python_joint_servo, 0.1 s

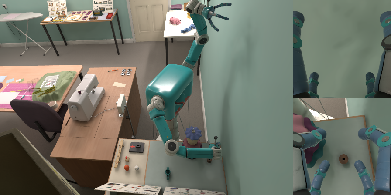R joints 56 49 -54 74 115 -82 52, 478 -203 965, -27 62 -74, 83 -23 -50, 65, tips 0 -39 123, 40 0 123, 0 39 123, -39 0 123. L joints 157 34 -38 44 -127 103 -32, 309 108 1800, 98 -14 -13, -6 -89 46, 126, tips 0 73 123, 73 0 123, 0 -73 123, -73 0 123. Torso joints 515. Base. Camera 644 -1058 2326, -47 54 -70, 82 57 -11
right.servo_j([0.976, 0.862, -0.943, 1.295, 2.010, -1.437, 0.903])
right.gripper.move(0.065)
right.move_thumb(0.000, -0.039, 0.123)
right.move_index(0.040, 0.000, 0.123)
right.move_middle(0.000, 0.039, 0.123)
right.move_ring(-0.039, 0.000, 0.123)
left.servo_j([2.744, 0.601, -0.665, 0.766, -2.219, 1.800, -0.560])
left.gripper.move(0.126)
left.move_thumb(0.000, 0.073, 0.123)
left.move_index(0.073, 0.000, 0.123)
left.move_middle(0.000, -0.073, 0.123)
left.move_ring(-0.073, 0.000, 0.123)
torso.move(0.515)
base.move(0.000, 0.000, 0.000)

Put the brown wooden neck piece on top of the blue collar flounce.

right.servo_j([0.875, 0.828, -0.943, 1.274, 1.963, -1.324, 0.860])
right.move_index(0.039, 0.000, 0.123)
left.servo_j([2.743, 0.602, -0.665, 0.768, -2.219, 1.800, -0.560])
